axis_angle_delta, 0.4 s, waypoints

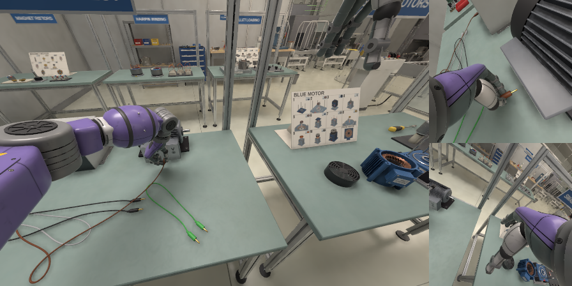R 442 -198 487, 0 0 -100, 100 0 0, 96, tips 15 -12 123, 21 106 124, 4 106 125, -13 107 122. L 589 254 58, 11 -24 -97, 25 -93 26, 6, tips 15 -36 124, 23 -58 125, 7 -56 125, -10 -43 56. Base. Camera 153 4 521, 78 4 -63, 5 -100 0

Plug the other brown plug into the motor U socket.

right position: 0.0 0.0 0.0
left position: 1.3 0.3 0.0; gripper: 0.0; thumb: 0.2 -1.5 -0.6; index: -0.2 0.9 -0.3; middle: -0.1 0.7 -0.3; ring: 0.0 0.0 0.0
base: 0.0 0.0 0.0
